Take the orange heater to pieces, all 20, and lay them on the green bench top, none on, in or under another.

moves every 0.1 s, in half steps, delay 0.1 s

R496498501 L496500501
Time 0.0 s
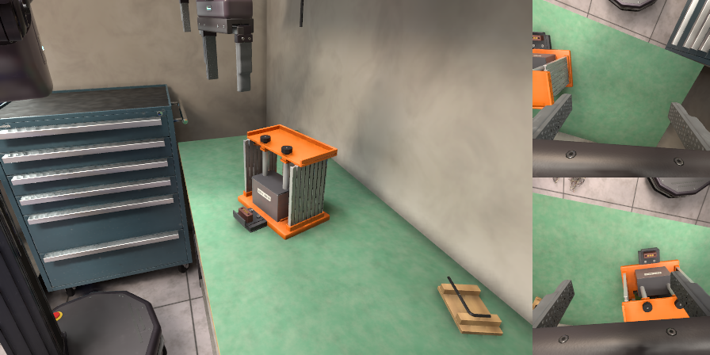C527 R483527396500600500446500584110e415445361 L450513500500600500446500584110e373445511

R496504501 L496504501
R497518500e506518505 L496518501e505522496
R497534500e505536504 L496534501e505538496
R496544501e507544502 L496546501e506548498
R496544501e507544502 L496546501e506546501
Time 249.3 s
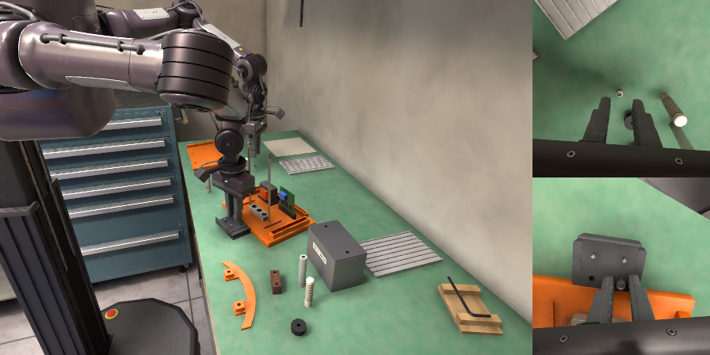C527 R480619428500600500442500581017e475518362 L491611511500600500465500406024e434504542

R496500498500566500500
R499500498500524500500
hold
hold
hold
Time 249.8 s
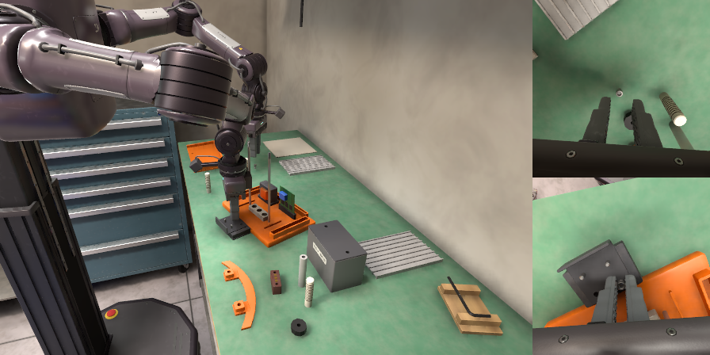C527 R479620428499600500480500598009e474521361 L491611511500600500465500406024e434504542

R497498500502490499500
R497498500502450499500e503484508
R497498500500406500500
R497498500500386500500
R497498500500384500500e505468516
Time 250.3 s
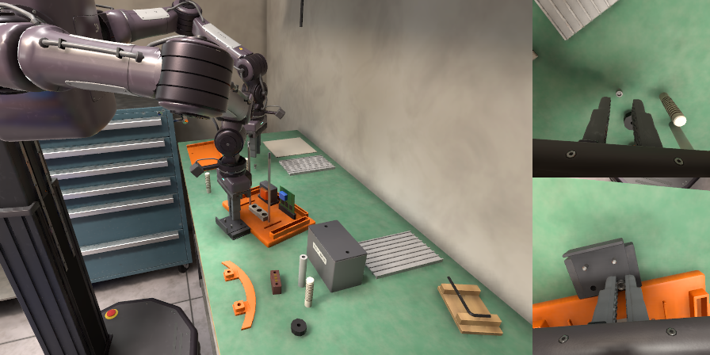C527 R479620428500600500436500577009e475517362 L491611511500600500465500406024e434504542

R497498500500382500500
R497498500500382500500
R497498500500382500500e503472520
R497498500500382500500
R497498500500382500500e501466522
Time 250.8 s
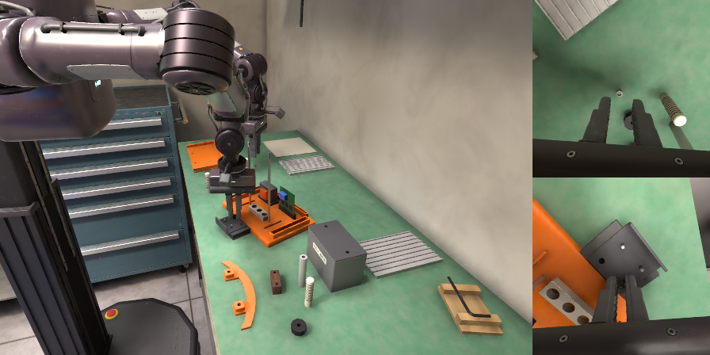C527 R480619428500600500403500476009e476508367 L491611511500600500465500406024e434504542

R497498500500392500510
R497498500500432500508
hold
hold
hold
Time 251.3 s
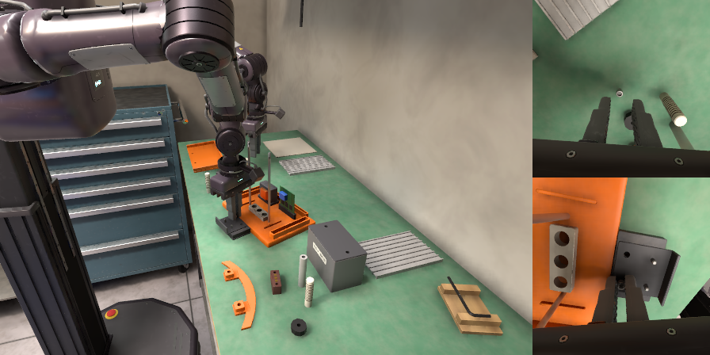C527 R480619428500600499436500423009e476504370 L491611511500600500465500406024e434504542

hold
hold
hold
R499498498500508500500
R500498497500550500500e501510494
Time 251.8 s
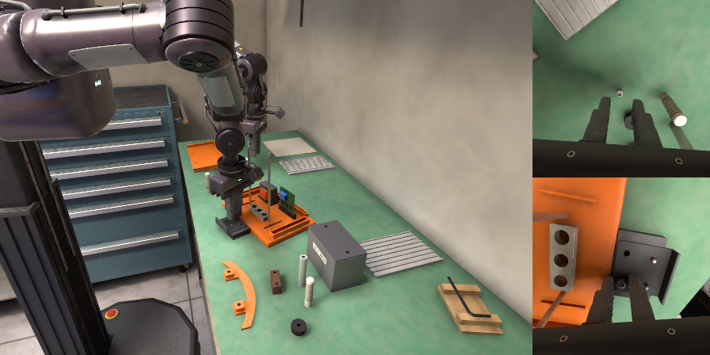C527 R479619428500600500435500424017e476504370 L491611511500600500465500406024e434504543

R500500497500594500500
R499500498500614500500
R498500497500616500500e500534483 Le503502498
R498500497500618500500
R499500498500618500500
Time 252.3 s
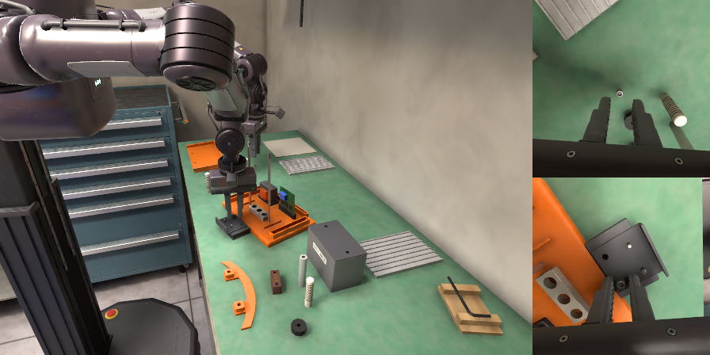C527 R480619428499600500400499505017e476512365 L491611511500600500465500406024e434504543

R499498498500616500500e497530490
R499498498499616498500
R497498500500618500500e497524492
R496500498500610500483
R499500498500568500500
